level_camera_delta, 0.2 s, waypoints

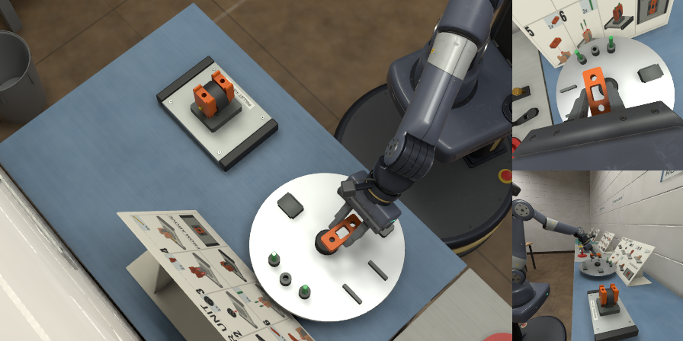R 133 1390 468, -47 81 -35, -60 0 80, 33. Base. Camera 1482, -2 92 40, 100 2 0

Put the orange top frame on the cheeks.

R437490581500501499467 B500499500
